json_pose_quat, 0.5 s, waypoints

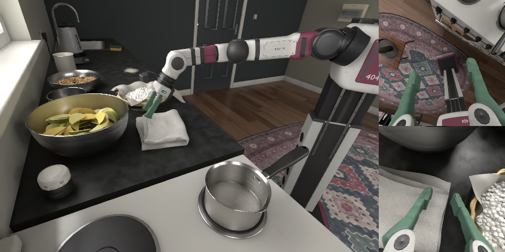R 302 -775 45, 28 -43 -86, -83 -56 1, 42. L 527 -21 306, 0 0 -100, 0 -100 0, 100. Camera 906 -442 398, -82 -23 -52, -30 95 5
{"right": {"position": [0.302, -0.775, 0.045], "rotation": [0.127, 0.852, -0.450, 0.234], "gripper": 0.042}, "left": {"position": [0.527, -0.021, 0.306], "rotation": [0.000, -1.000, 0.000, 0.000], "gripper": 0.100}}

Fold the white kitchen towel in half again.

{"right": {"position": [0.295, -0.773, 0.049], "rotation": [0.103, 0.852, -0.457, 0.233], "gripper": 0.041}, "left": {"position": [0.528, -0.021, 0.306], "rotation": [0.000, -1.000, 0.000, -0.001]}}
